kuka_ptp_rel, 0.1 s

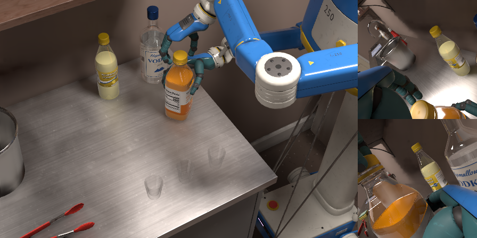R joints -29 0 -2 123 34 -20 47, 470 -197 109, 71 66 -26, 68 -73 0, 67, tips 15 7 125, 21 88 125, 4 89 125. L joints 86 8 -72 94 46 -96 94, 472 -199 235, 0 0 -100, -100 9 0, 50, tips 15 -14 124, 21 -79 125, 4 -80 125. Torso joints 772. Base. Camera 991 839 1303, -29 -58 -76, -90 43 2

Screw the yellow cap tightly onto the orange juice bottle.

R: GRIP(51.7)
L: PTP_REL {A1 -0.03, A2 0.03, A3 -0.02, A4 0.07, A5 -0.02, A6 -0.01, A7 0.03}
L: GRIP(47.5)
L: SET_thumb({thumb_x -0.1, thumb_y -2.7, thumb_z 0.0})
L: SET_index({index_x 0.0, index_y 3.0, index_z 0.0})
L: SET_middle({middle_x 0.7, middle_y 3.2, middle_z 0.0})
